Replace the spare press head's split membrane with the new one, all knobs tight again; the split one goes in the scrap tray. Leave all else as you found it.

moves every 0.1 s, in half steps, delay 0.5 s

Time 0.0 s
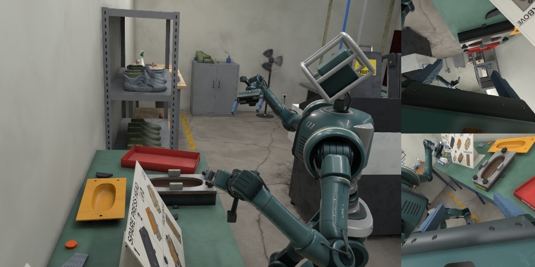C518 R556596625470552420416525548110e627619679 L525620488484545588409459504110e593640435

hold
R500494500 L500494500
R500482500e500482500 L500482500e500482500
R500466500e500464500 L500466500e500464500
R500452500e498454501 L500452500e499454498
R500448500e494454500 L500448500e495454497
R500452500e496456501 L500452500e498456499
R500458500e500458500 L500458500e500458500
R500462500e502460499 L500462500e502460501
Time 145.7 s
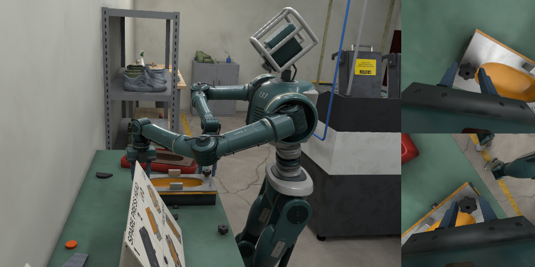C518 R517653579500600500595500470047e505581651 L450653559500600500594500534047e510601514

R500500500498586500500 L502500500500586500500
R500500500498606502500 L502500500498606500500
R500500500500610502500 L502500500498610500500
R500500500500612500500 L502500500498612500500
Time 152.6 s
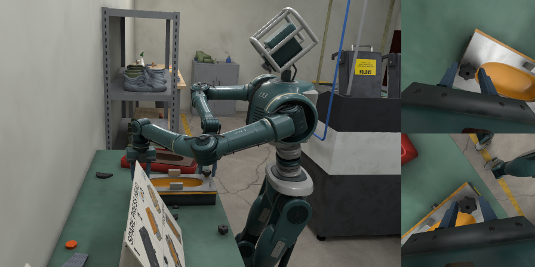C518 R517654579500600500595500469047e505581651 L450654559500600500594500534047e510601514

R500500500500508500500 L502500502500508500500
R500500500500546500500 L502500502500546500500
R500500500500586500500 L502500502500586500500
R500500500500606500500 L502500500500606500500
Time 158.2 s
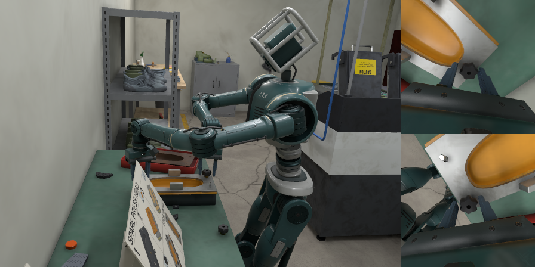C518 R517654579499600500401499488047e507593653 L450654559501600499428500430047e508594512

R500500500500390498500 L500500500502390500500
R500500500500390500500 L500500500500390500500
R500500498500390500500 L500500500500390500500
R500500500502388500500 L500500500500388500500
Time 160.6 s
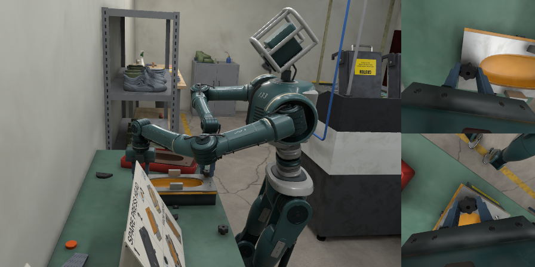C518 R517654579500600500575500434036e505583652 L450654559500600500600500494036e510600513

R500500502500610502500 L500500502498612498500
R500500502500610502500 L500500502498610500500
R500500502500610500500 L500500502498610500500
R500500502500612502500 L500500502498612500500
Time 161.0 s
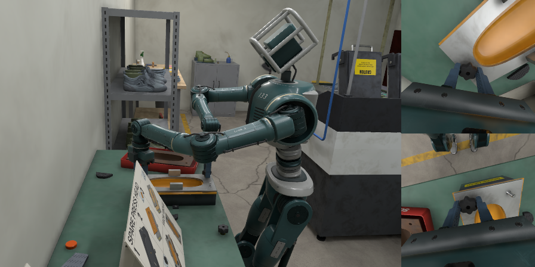C518 R517654579500600500494500400036e505586652 L450654559500600500556500417036e509597512

R500502502500612502500 L500500502498612500500
R502502502500612502500 L500502504498612500500
R502502502500612502500 L500502504498612500500
R502502502500610502500 L502502504498612502500
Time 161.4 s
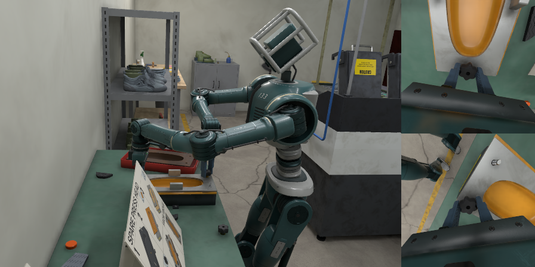C518 R517654579500600500424500434036e506589653 L450654559501600500480500402036e509595512

R502502502500610502500 L502502504498612502500
R502502504500610502500 L502502504498612500500
R502502504502610502500 L502502504500610500500
R504502504502612502500 L502502506500610500500
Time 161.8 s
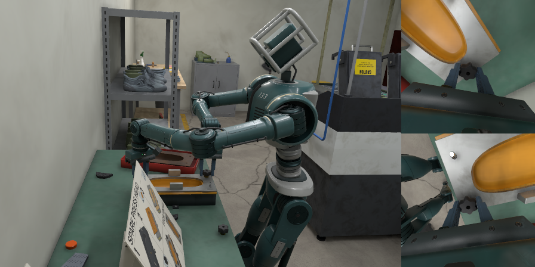C518 R517654579500600500400500500036e506592653 L450654559501600500421501439036e508594512

R504502502502612502500 L504502504500612500500
R504502502502610502500 L504502504500612500500
R504502502502610500500 L504502504500612500500
R504502502502610500500 L504502504500612500500
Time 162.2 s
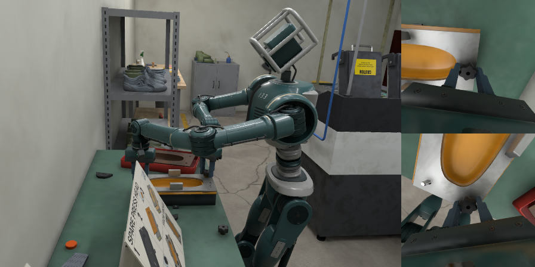C518 R517654579500600500430500572036e507597654 L449654559500600499401501514036e508592512

R504502502502610500500 L504502504498612500500
R504502502502604500500 L506502504498604500500
R504502502502566500500 L506502504500566500500
R504502502502524500500 L506502502500526500500
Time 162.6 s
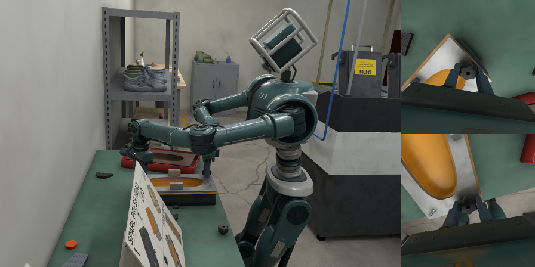C518 R517654579500600500504500600036e509602654 L449654559500600499442500581036e508591512

R504502502502504500500
hold
hold
R504502502502498500514 L506502502498500498514
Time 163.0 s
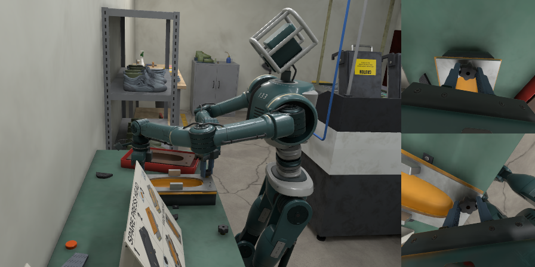C518 R516654579500600500571500570036e511608654 L449654559499600500513500599036e508590511

R504502502502498500511 L506502502498500498511
hold
hold
R500500498500492500500 L498500500500492500500
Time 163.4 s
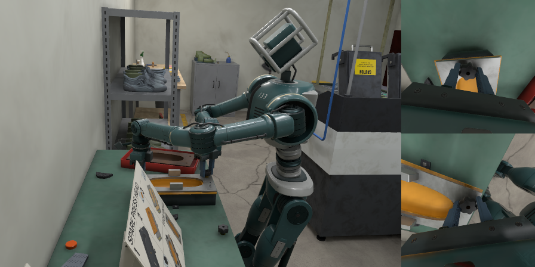C518 R516654579500600500575500567036e512609654 L449654559499600500518500598036e508590511

R500500500500456500500 L498500500502454500500
R500500500500414498500 L500500500502414500500
R500500500500394498500 L500500498500394500500
R500500500500390500500 L500498500500390500500
